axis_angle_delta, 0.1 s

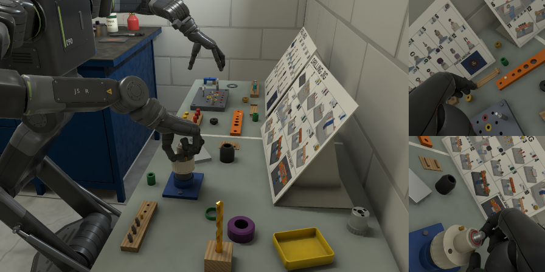R 453 -274 896, 18 -9 -98, 84 53 10, 4, tips 18 33 106, 19 58 108, 7 45 65, -10 42 58, -22 41 52. L 429 271 972, 0 0 -100, -100 0 0, 96, tips 15 12 123, 21 -106 124, 4 -106 125, -13 -107 122, -28 -104 102. Base. Camera 589 -980 1334, -12 88 -46, 99 13 -1

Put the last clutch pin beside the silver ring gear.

right gripper: 0.5; thumb: 0.0 0.0 0.0; index: -0.1 0.3 0.0; middle: 0.0 -0.1 0.6; ring: 0.0 0.0 0.3; little: 0.1 -0.3 0.3
left position: 0.0 0.0 0.0
